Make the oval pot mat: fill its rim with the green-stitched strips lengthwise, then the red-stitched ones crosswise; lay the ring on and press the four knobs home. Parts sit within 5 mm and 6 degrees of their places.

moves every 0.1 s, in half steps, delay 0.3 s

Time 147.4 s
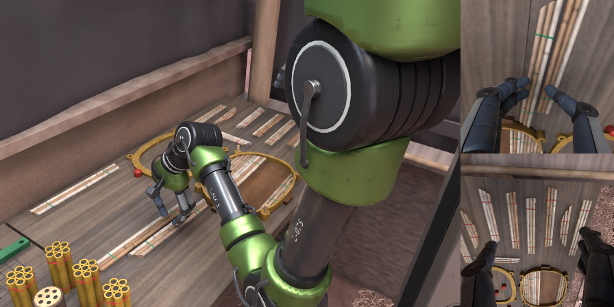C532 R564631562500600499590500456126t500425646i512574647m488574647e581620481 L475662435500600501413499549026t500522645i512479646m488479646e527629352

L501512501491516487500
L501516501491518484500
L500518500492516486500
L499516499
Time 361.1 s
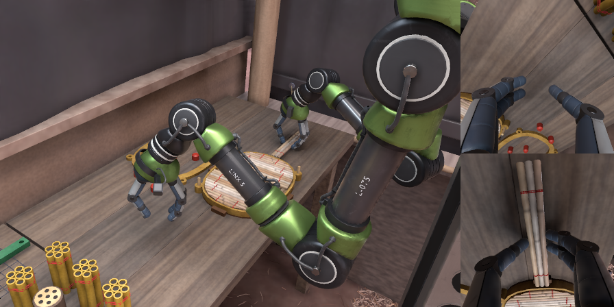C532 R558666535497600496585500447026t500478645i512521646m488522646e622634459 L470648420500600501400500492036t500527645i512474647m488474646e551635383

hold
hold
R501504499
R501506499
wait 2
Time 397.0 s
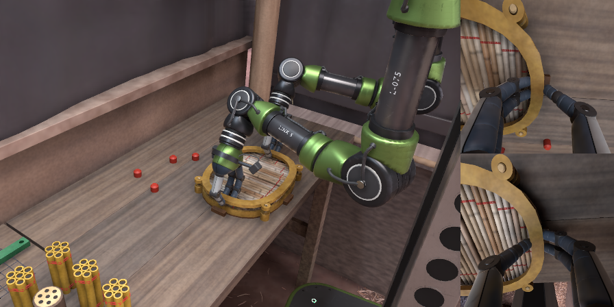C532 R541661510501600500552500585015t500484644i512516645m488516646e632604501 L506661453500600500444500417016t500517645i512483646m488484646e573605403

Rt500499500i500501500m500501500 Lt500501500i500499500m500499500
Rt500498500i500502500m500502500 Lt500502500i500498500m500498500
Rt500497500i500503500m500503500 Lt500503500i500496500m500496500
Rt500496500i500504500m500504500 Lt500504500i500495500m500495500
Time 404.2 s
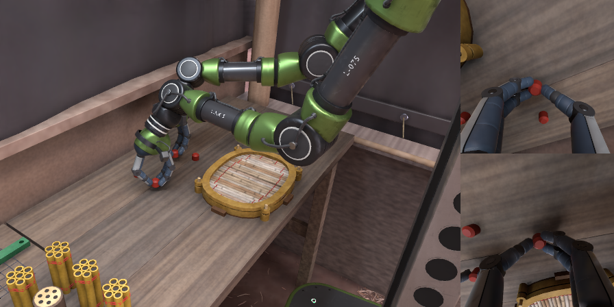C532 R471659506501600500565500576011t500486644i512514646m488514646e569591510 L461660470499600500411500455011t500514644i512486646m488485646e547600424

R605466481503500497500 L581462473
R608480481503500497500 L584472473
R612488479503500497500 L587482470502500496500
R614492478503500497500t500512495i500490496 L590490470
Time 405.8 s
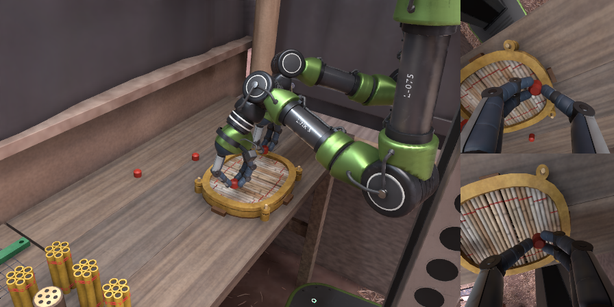C532 R537648494504600507565492575011t500486644i512514646m488514646e634604506 L514648452505600502409505458011t500514644i512486646m488485646e583603391

R571504488 L557504476t500487495i500513495
R553502492 L543504482
R531500495 L526502489
hold
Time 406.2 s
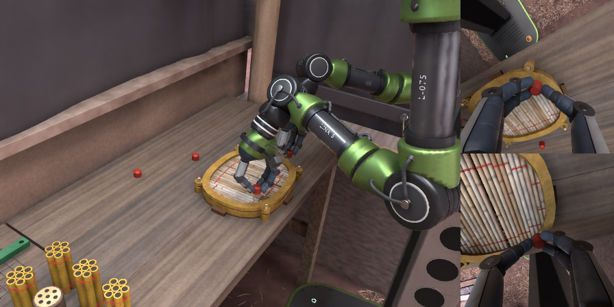C532 R553649491504600508565491575011t500486644i512514646m488514646e649600508 L527648447505600503409506458011t500514644i512486646m488485646e587600380

hold
hold
Lt500487495i500511495m500512495
hold
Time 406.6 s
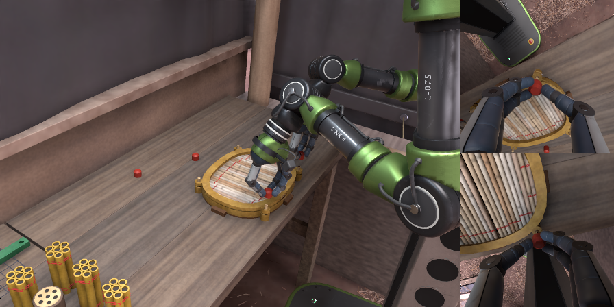C532 R558649490504600508565491575011t500486644i512514646m488514646e652599509 L531649445505600503409506458011t500514644i512486646m488485646e587599377

R501502499 L500500500t500488495
R501508499 L500508503
R504516499499500499500 L498516504
R504524499 L498526507499500501500
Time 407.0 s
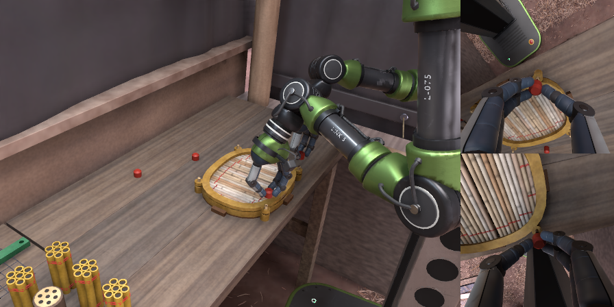C532 R558649490504600508565491575011t500486644i512514646m488514646e652599509 L531649445506600503409506458011t500514644i512487646m488485646e587599377

R504528499 L497530506
R504528499 L498528504
R501522499 L500524503
R501518499 L500516503501500501500
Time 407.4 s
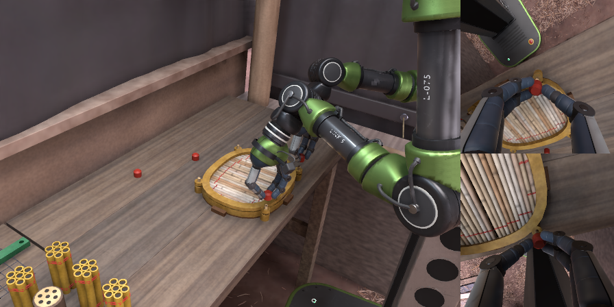C532 R558652490505600507565491575011t500486644i512514646m488514646e653599509 L531652446505600502409506458011t500514644i512487646m488485646e587599378

L501512501
R500506500m500487494
hold
hold
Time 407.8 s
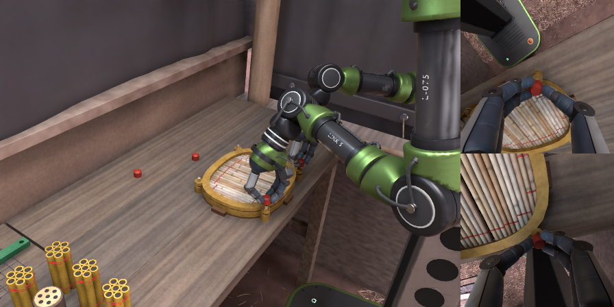C532 R558655490505600507565491575011t500486644i512514646m488514646e653598509 L530655447505600502409505458011t500514644i512487646m488485646e586599378

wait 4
L500500500
hold
hold
R500502500
L500500497
R500504500 L500502497
R500504500
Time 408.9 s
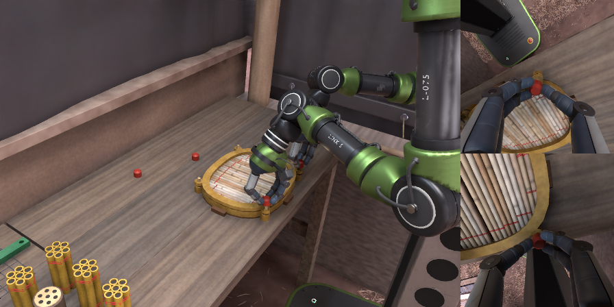C532 R558656490505600507565491575011t500486644i512514646m488514646e653598509 L530656447505600502409505458011t500514644i512487646m488485646e586599378

R501506501 L501504499
R501506501 L501506499
R501508501 L501508499
R503508500 L500508500
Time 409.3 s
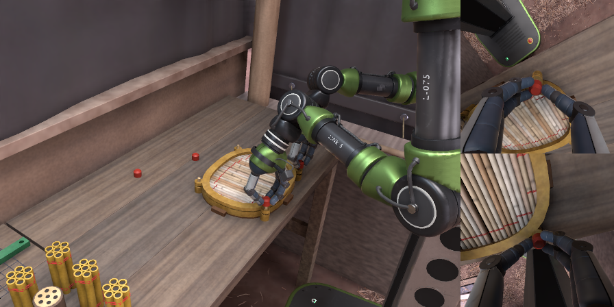C532 R558656490505600507565491575011t500486644i512514646m488514646e653598509 L530656446505600502409505458011t500514644i512487646m488485646e587599378

hold
Lt500486495m500513495
hold
hold
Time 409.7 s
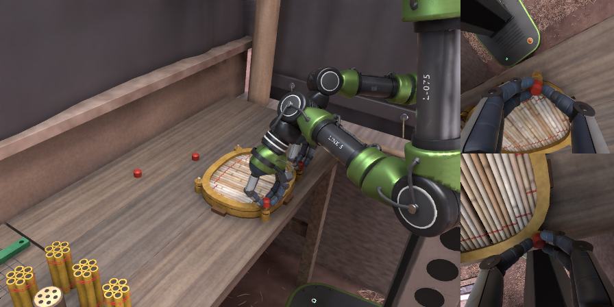C532 R558658490505600507565491575011t500486644i512514645m488514646e653598509 L530657446504600503409505458011t500514644i512487645m488485646e587599377

R501502499 L501502499
R501504499 L502502496
R501506499
R500508500
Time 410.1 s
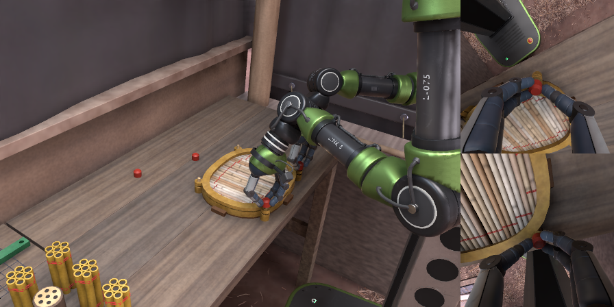C532 R558658490505600507565491575011t500486644i512513645m488514646e653598509 L530657446505600502409505458011t500514644i512487645m488486645e587599378

R500508500 Li500510497
R501508501t500513495i500489496m500487495 L501502499
Lt500487495m500512495
hold
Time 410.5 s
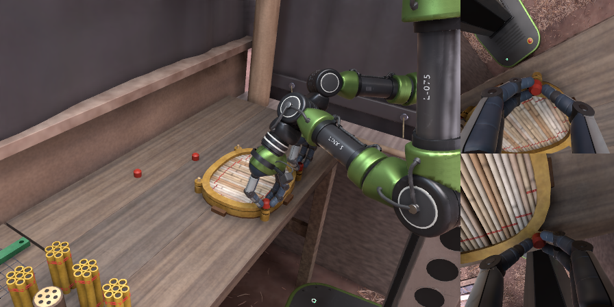C532 R558659490505600507565491575011t500486644i512513645m488514646e653599509 L530657446505600503409505458011t500515645i512487645m488486646e587599377

L500500500t500488495i500509496
Lt500489496i500509497
Lm500511496
hold
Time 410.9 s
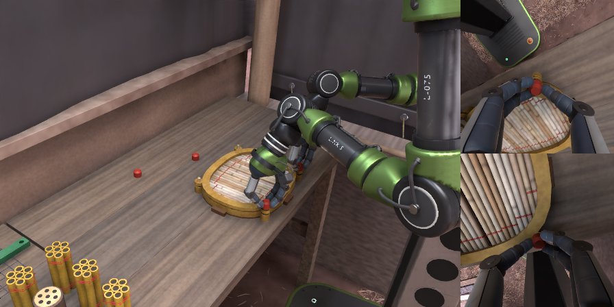C532 R558659490505600507565492575011t500486644i512513645m488514645e653598509 L530658446505600503409505458011t500514645i512486646m488485646e587599377

Li500508497
R503506500 L500502500
R503508500 L499506499
L499510499t500490496m500510496
R503510500 L499512499
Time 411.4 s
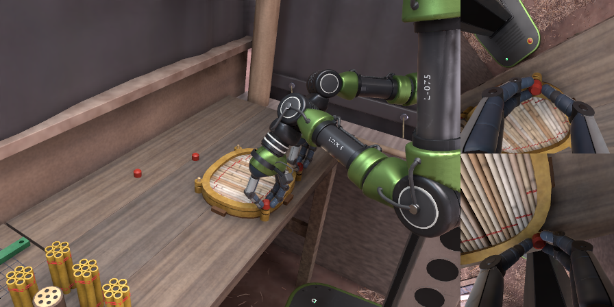C532 R558659490505600507565492575011t500486644i512513645m488514645e653598509 L530658446505600503409505458012t500515645i512486646m488485646e587599377

R503512500 L499512499
R503514500 L500512500m500511496
L499514499
R501514501 L499514499t500490496i500510496m500513495
